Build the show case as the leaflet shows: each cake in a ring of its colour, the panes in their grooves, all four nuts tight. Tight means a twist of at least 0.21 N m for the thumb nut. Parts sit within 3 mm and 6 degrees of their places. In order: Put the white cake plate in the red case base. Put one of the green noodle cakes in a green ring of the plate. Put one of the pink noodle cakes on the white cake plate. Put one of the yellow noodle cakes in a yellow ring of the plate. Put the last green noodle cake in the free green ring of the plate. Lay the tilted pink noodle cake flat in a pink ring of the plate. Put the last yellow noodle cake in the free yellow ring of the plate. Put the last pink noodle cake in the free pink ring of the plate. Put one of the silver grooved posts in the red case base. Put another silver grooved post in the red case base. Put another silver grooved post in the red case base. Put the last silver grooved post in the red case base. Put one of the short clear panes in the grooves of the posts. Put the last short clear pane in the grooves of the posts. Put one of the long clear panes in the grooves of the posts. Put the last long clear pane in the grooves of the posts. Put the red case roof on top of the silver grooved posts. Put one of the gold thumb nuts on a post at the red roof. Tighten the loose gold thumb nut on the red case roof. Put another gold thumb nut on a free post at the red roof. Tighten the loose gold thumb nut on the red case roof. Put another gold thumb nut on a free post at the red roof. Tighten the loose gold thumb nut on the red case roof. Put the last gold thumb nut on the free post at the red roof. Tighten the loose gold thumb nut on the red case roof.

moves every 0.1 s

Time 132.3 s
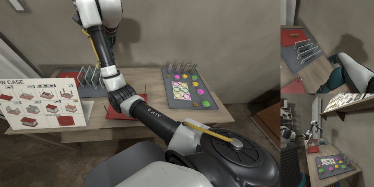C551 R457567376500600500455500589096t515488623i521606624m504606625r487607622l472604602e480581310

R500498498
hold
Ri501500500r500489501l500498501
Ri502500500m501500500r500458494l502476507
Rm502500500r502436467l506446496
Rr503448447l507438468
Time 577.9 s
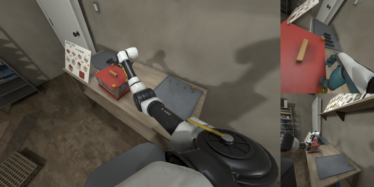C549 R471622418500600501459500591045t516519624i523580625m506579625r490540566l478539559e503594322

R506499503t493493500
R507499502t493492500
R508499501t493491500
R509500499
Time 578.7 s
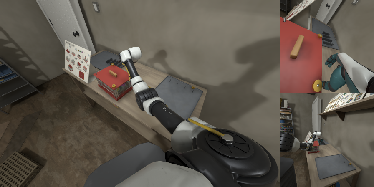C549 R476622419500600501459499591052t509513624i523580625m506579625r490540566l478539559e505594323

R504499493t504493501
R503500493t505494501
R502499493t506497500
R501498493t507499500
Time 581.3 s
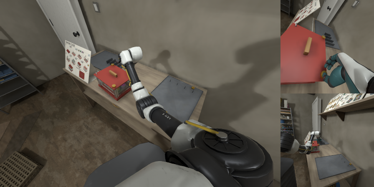C549 R476617408499600500459500591014t517537621i523566624m506566623r490540562l479540556e506603317

Rr500500502l500500502
Rm500507502l500500503
Rt500494501r500500502
hold
hold
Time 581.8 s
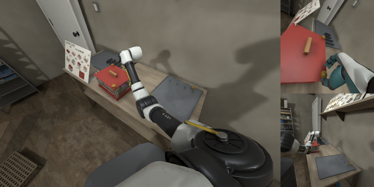C549 R476617408499600500459500591038t515520624i523573625m506573625r490540566l479540559e506602317

hold
R502503498501500500500t500501500i500499500m500499500
R504507497t500502500i501500500
R504511497t500507499i500498500m500497499
R502510498t500501500i500501500m500499500
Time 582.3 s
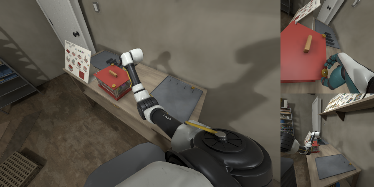C549 R477620408499600500459499591035t515522624i524572625m506572625r490540566l479540559e507605316

Rt500506499i500497499m500497499
R500501498t500498500i500499500m500500501
hold
Rt500502501i500497501m500496501
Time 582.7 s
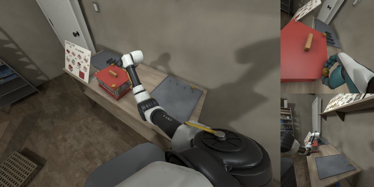C549 R478622407499600500459499591032t515524624i524571625m506571625r490540566l479540559e508606316

Rt500503501m500495500
Rt500504500i500495500m500494499
Rt500505500i500494500
Rt500505500i500494500m500499500
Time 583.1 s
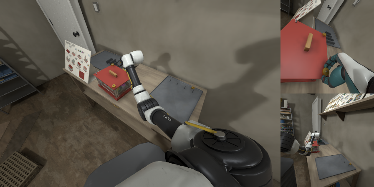C549 R478622407499600500459499591024t515528624i524566626m507567626r490540566l479540559e508606316

Rt500500499i500499500
Rt501512497i499494498m499493498r500500499l500500499
Rt502523492i498488496m499487495r500500497l500500497
Rt502523492
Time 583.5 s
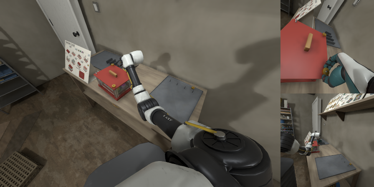C549 R478622407499600500459499591020t516530624i524565626m506565625r490540564l479540557e508606316

Rt502523492i498487496m500487495r500500497l501501497
R499498499500504500500i498486496r500500497l501501498
R499498499500511500500t501523492l501501498
R500497499500516500500t502525491r500500497l500500498
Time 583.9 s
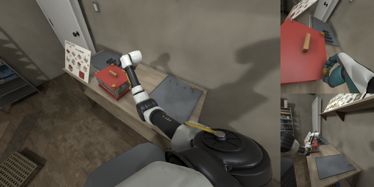C549 R477622408499600500468500595019t514530624i524564626m506565625r491540561l479541555e507606315

R500497499501519500500i498487495m499487494l500500498
R500498499501519499500t504526490i498487495m499486494r500501497l500500498
R501498499500519499500t506529488i497486495m499485493l500501498
R501497499500519500500t508532486i497485494m500483492
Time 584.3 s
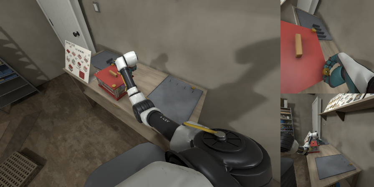C549 R478622408500600500494500600018t511531624i524563625m506565625r491541557l479541552e503605313

R501498499500520500500r499501499l500501499
R501497499500520500500t509532486
R501497499500519499500t510532486r499501499
R501498499500519499500
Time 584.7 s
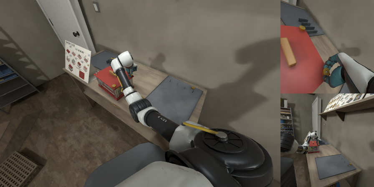C549 R478622408500600501521500598018t510531624i525562625m507565625r490542557l478542551e499603313

R501498498500520499500
R502498498500516500500t512532486r500501499
hold
Rt514532486i496485495m498482492
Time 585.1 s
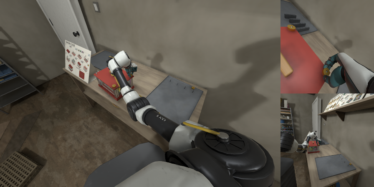C549 R478622408499600501537500593018t510531623i525562625m508565625r490542556l478542551e496600313

R502498498500501499500
Rt515532486r500501500
hold
R502498498500502500500
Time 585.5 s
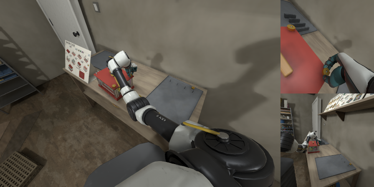C549 R478622408500600501537499593018t512531624i525563625m507565625r490543556l478542551e496600313

R502498499499509500500
R502498499499515500500
R501498499499513500500t514532486i496483494
Rt515533485
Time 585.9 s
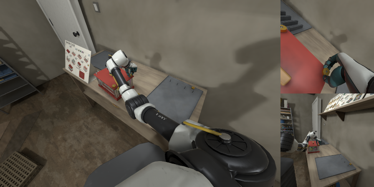C549 R478622408500600500551500586018t512531624i525563625m507565625r490543556l478542551e494597314

hold
R502498498
hold
hold
R500498498500500500500t516533485i496483493
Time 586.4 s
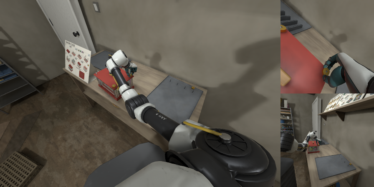C549 R478622408500600500551500586018t512530624i525563625m507565625r490543556l478542551e494597314

hold
hold
hold
R500498498500500500500
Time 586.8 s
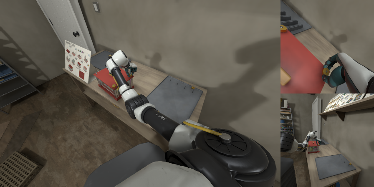C549 R478622408499600500550500587019t515530624i525563625m507565625r490543556l478542551e494597314

hold
hold
hold
R500498498500500500500
hold
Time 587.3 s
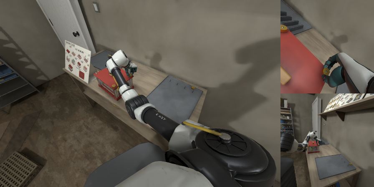C549 R478622408499600500549500587019t515530624i524563625m507565625r490543556l478542551e494598314

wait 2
Rt512527489i497486495m499486494
Rt505511497i499494498m499494498
Rt500499500i500501500m500501500
Rt500497500i500503500m500503500
Rt501495500i499505500m500505500
